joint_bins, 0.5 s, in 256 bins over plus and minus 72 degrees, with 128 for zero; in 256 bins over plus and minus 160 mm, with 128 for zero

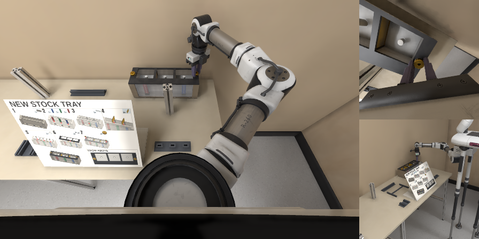R joints 47 96 -91 77 -84 90 -9, 841 -87 131, 0 0 -100, 63 -78 0, 25. Torso joints 682. Base. Head 0 57. Camera 240 0 610, 54 0 -84, 0 -100 0

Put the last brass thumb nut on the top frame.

128 128 128 128 128 128 128 92 128 128 128 128 128 128
